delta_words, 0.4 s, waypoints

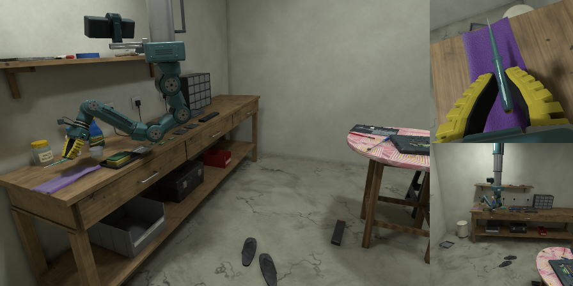R -646 390 1013, -30 78 -55, -88 0 48, 10. Base. Camera 574, -2 33 94, 100 5 0

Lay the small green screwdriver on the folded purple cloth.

R right 1 down 1 away 1 tipaway 0 close 6 B516490544
